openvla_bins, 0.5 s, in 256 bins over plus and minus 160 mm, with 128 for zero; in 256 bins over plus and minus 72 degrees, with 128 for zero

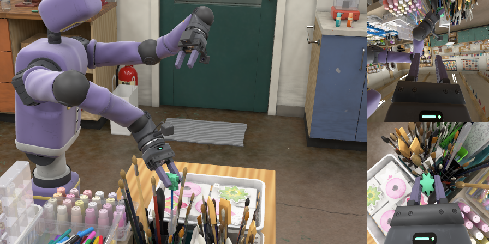R -27 144 1291, 49 81 -31, -73 19 -65, 25. L 4 -164 1459, -31 83 -47, 84 0 -54, 31. Camera 871, 2 -92 -39

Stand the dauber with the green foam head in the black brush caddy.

128 134 130 128 128 129 88 128 128 128 128 128 128 115
